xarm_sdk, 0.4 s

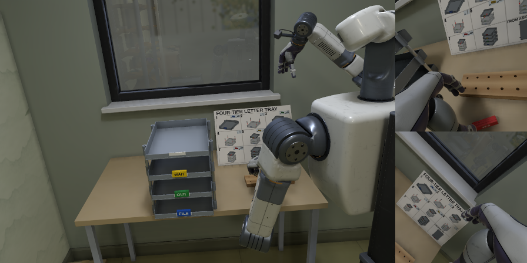R 608 -47 503, 0 0 -100, 100 0 0, 96, tips 15 -12 123, 21 106 124, 4 106 125, -13 107 122, -28 104 102. L 496 111 89, 14 -19 -97, -93 -36 -7, 63, tips 15 -8 124, 23 -85 126, 7 -86 125, -10 -40 67, -21 -39 60. Base. Camera -579 564 761, 92 -16 -36, -20 -98 -8
right.set_servo_cartesian([608.2, -46.9, 503.0, -180.0, 0.0, 90.0])
right.set_gripper_position(850)
right.move_thumb(15.0, -12.0, 123.1)
right.move_index(21.1, 105.6, 124.2)
right.move_middle(4.0, 106.2, 125.3)
right.move_ring(-12.5, 106.7, 121.6)
right.move_little(-28.1, 104.4, 102.2)
left.set_servo_cartesian([496.0, 110.6, 89.0, -176.1, -13.2, -69.7])
left.set_gripper_position(556)
left.move_thumb(15.4, -8.0, 124.4)
left.move_index(23.2, -85.5, 125.5)
left.move_middle(6.5, -86.1, 125.3)
left.move_ring(-10.1, -40.3, 66.5)
left.move_little(-21.4, -38.8, 60.0)
base.move(0.0, 0.0, 0.0)

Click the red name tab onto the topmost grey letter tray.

right.set_servo_cartesian([608.3, -46.9, 503.0, -180.0, 0.0, 90.0])
left.set_servo_cartesian([487.0, 85.2, 45.4, -180.0, -14.9, -75.6])
left.set_gripper_position(261)
left.move_thumb(15.3, -25.0, 124.4)
left.move_index(23.6, -68.3, 125.6)
left.move_middle(6.5, -67.1, 125.3)
left.move_ring(-10.1, -40.4, 66.4)
left.move_little(-21.2, -38.8, 60.6)
base.move(0.0, 0.1, 0.0)
